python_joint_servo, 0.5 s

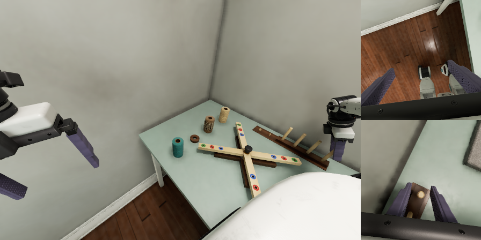R joints 39 96 -80 44 -83 72 -74, 74 -847 88, -40 -18 -90, -43 90 0, 45. L joints 119 36 -98 108 -65 91 -110, 399 131 297, 0 0 -100, 0 -100 0, 128. Torso joints 350. Base. Head -30 39. Camera 144 -43 570, 67 -39 -63, -50 -87 0
right.servo_j([0.689, 1.679, -1.394, 0.774, -1.446, 1.261, -1.295])
right.gripper.move(0.045)
left.servo_j([2.075, 0.628, -1.717, 1.881, -1.137, 1.597, -1.913])
left.gripper.move(0.128)
torso.move(0.350)
base.move(0.000, 0.000, 0.000)
head.move(-0.521, 0.684)

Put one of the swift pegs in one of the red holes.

right.servo_j([0.685, 1.676, -1.401, 0.775, -1.439, 1.251, -1.292])
right.gripper.move(0.005)
